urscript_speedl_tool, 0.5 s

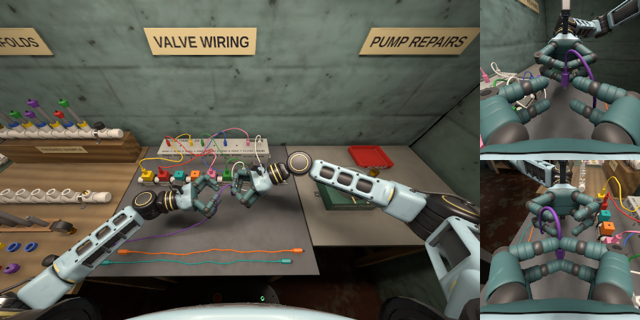R -28 446 254, -88 44 -16, -18 0 98, 0, tips 19 -7 106, 19 7 107, -19 4 109, -19 -5 109. L -57 443 258, 98 -3 20, 20 1 -98, 28, tips 19 23 109, 19 -22 109, -19 -22 109, -19 22 109. Base. Head 0 49. Camera 590, 0 75 66, 100 0 0

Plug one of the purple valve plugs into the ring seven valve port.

speedl(in_tool([0.000, 0.000, -0.001, 0.00, 0.00, 0.00]), a=5) # right
rq_move(254) # right
set_thumb([0.000, 0.000, 0.000]) # right
set_index([0.000, 0.000, 0.000]) # right
set_middle([0.000, 0.000, 0.000]) # right
set_ring([0.000, 0.000, 0.000]) # right
speedl(in_tool([-0.037, 0.015, 0.067, -0.01, 0.04, 0.00]), a=5) # left
rq_move(251) # left
set_thumb([0.000, -0.017, -0.011]) # left
set_index([0.000, 0.026, -0.016]) # left
set_middle([0.000, 0.027, -0.015]) # left
set_ring([0.000, -0.026, -0.016]) # left
set_base([0.000, 0.000, 0.000])
set_head([0.00, 0.00])
